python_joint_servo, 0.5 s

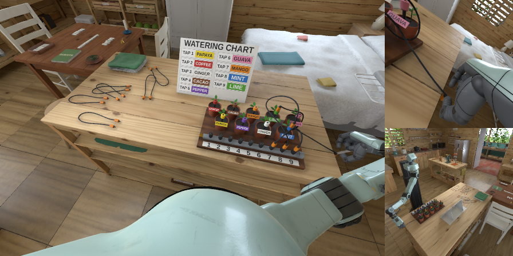R joints 56 59 45 33 -86 -52, 594 -544 835, 0 10 -99, 100 1 0, 15, tips 22 32 128, 23 81 131, 8 53 90, -13 48 80. Torso joints 483. Base. Camera 102 18 1455, 59 15 -79, 25 -97 0
arm.servo_j([0.983, 1.021, 0.789, 0.581, -1.506, -0.905])
arm.gripper.move(0.015)
arm.move_thumb(0.022, 0.032, 0.128)
arm.move_index(0.023, 0.081, 0.131)
arm.move_middle(0.008, 0.053, 0.090)
arm.move_ring(-0.013, 0.048, 0.080)
torso.move(0.483)
base.move(0.000, 0.000, 0.000)

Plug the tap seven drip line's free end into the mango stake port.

arm.servo_j([0.975, 1.003, 0.794, 0.563, -1.470, -0.924])
arm.move_thumb(0.022, 0.032, 0.129)
arm.move_index(0.023, 0.080, 0.130)
arm.move_middle(0.007, 0.053, 0.090)
